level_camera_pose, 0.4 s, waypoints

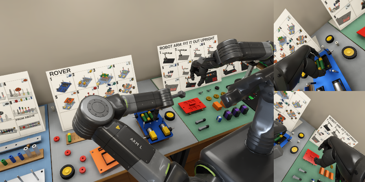R 270 515 690, 0 100 0, -38 0 92, 18, tips 15 24 124, 15 70 125, 7 43 74, -10 40 66, -21 39 59. L 73 679 643, -2 100 2, 39 3 -92, 33, tips 15 -13 124, 15 -78 125, 6 -45 62, -10 -43 56, -22 -42 51. Base. Camera 758, 0 64 77, 100 0 0
R568629423500600500462500592018t500500500i500500500m500500500r500500500l500500500 L518670411498600502539503408033t500500500i500500500m500500500r500500500l500500500 B500500500

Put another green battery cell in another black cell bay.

R568629423500600500462500592019t500499500 L518670411498600502539503408040t500504500i500494500m500501511r500503508l501502506
